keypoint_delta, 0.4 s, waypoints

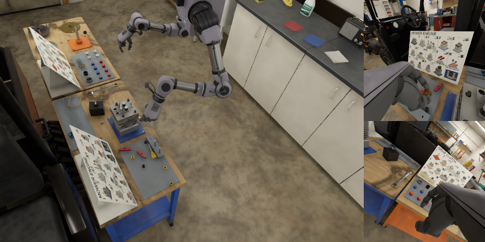R -298 1098 1474, 1 100 0, -89 1 -45, 19, tips 15 22 124, 23 71 125, 5 43 74, -11 40 66, -27 37 60. L -113 1046 829, -40 90 16, 18 -9 98, 3, tips 15 -34 124, 22 -60 126, 5 -45 63, -12 -43 56, -28 -40 51. Base. Camera 1256, 7 78 62, 100 -9 0

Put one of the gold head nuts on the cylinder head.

R500500500504500501496500497t500500499i500499500m500500499r500500499l500500499 L463506569496500491501499499t503491497i499509497m500500501r500500500l500501501 B500500500
